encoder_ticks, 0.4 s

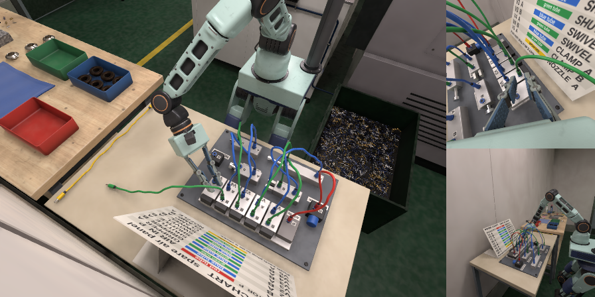R joints -5 42 -29 108 77 69 -142, 552 44 958, 25 69 -68, 94 -34 1, 22. Torso joints 380. Base. Camera 860 223 1651, -51 -25 -82, -49 87 4
1996,2524,1719,3271,2928,2835,427,22,380,0,0,2048

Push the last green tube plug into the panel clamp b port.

1953,2505,1635,3166,2773,2833,505,22,379,0,0,2048
